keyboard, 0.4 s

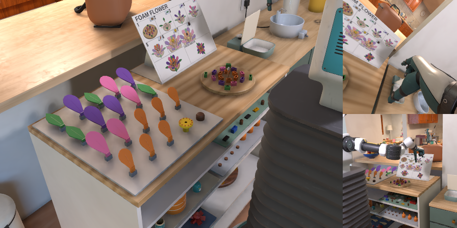R 359 492 1463, -10 97 22, -68 -23 70, 72, tips 15 -12 123, 15 105 124, 6 44 75, -10 40 67, -21 39 60. Base. Camera 774, -1 59 81, 100 2 0

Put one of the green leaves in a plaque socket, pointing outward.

> a3 f29 w11 x1
